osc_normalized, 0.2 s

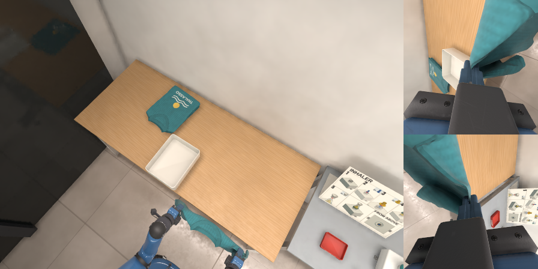R 570 -187 1062, 67 0 -74, 74 0 67, 3. L 571 185 1064, 67 0 -74, -74 0 -67, 3. Base. Camera 495 -14 2388, 34 24 -91, 58 -82 0

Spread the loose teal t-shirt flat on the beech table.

[0.003, 0.003, -0.005, 0.000, 0.000, 0.000, 1.00, 0.000, 0.000, 0.000, 0.000, 0.000, 0.000, 1.00, 0.000, 0.000, 0.000]
